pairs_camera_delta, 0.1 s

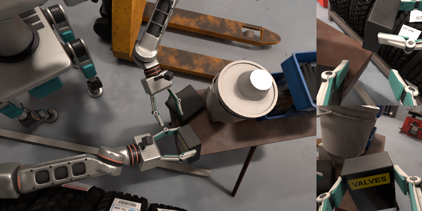R 91 128 674, 89 -13 44, 41 67 -62, 89. L 48 44 761, 36 89 27, -85 44 -30, 81. Camera 1247, 7 -29 -95

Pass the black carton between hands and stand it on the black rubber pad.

R: position x=-8 y=-8 z=+4 rotation rx=-10.2 ry=+1.3 rz=-7.4 grip=-32 | L: position x=-9 y=-7 z=-6 rotation rx=-2.5 ry=-2.8 rz=-1.2
